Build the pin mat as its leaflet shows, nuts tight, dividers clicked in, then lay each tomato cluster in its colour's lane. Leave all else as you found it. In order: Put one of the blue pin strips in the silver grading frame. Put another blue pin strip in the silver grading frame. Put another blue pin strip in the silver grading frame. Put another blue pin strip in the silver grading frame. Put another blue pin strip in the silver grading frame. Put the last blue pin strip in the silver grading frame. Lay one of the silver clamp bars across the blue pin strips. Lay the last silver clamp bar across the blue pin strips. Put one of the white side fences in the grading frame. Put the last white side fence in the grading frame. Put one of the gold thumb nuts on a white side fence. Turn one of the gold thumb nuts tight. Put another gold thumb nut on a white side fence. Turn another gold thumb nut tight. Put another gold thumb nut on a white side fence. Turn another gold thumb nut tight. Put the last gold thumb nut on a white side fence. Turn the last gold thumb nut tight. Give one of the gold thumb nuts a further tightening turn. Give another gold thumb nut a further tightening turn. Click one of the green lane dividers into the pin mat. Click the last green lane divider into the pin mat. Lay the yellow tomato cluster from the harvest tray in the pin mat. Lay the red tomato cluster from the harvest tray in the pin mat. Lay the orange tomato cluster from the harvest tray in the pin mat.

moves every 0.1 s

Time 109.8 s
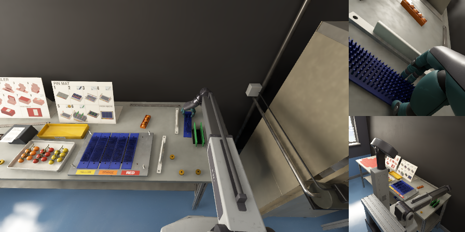C545 R527701450500600500400501509042t515516622i524573623m506573623r492529565l483531556e553647427 E501546

R501499500t500500499i499501500m499501500r500500499l500500501
R501499499t500499500i500501500m500501500l500500501
R500499493t500496500i500505500m500505500r500500501l501500501
R500499486t500494500i500508500m500508500r500500505l500499505
R499500482500499500500t500496500i500507500r499501509l500501509
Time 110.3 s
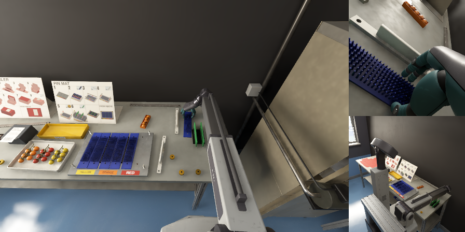C545 R526701447500600500400500509050t515513622i523578623m506578623r492529566l483530558e553647423 E501546

R499500481t499500500l500500506
R499501482t500502500r499502506l500502509
R500501482r500501503
R499501483r500501503
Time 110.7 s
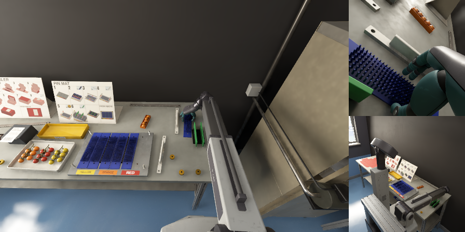C545 R526701438501600500400501508054t515513622i523582623m506582623r491531576l482531567e552647415 E501546

R499501486r500501502
R500501492l500501502
hold
hold
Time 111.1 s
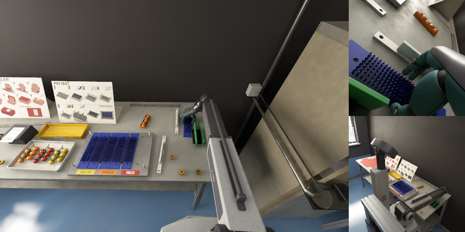C545 R525702434501600500400501508054t515513622i523582623m506582623r491532578l482532570e552647411 E501546

hold
Rt500502500i500497500m500496500l500500501
Rt500506500i500493500m500493500
Rt500509500i500490500m500490500
Rt500510500i500490500m500495500
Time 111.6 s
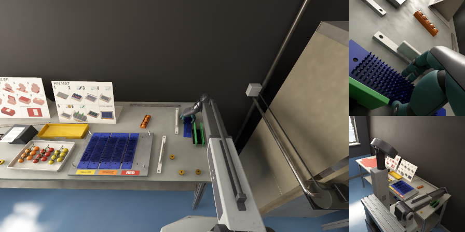C545 R525702435501600500400501508043t515517622i523575623m506575623r491532578l482532570e552647411 E501546

Rt500496500i500495500m500495500
Rt500500499i500498500m500497499
Rt500508498i499495499m500494498r500499496l501500498
Rt501518497i499494499m500493498l502499496
